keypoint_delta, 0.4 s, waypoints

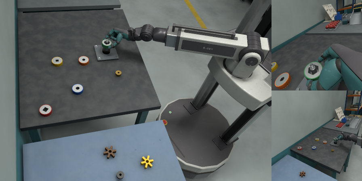R -10 939 1038, -68 63 -36, -47 -1 88, 26, tips 15 13 122, 15 76 123, 7 33 70, -8 28 64, -17 31 56. Base. Camera 1015, 12 78 61, 99 -15 0

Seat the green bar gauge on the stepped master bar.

R500529501493500513507501486t502517497i502480497m500500500r500500499l500500501 B500500500
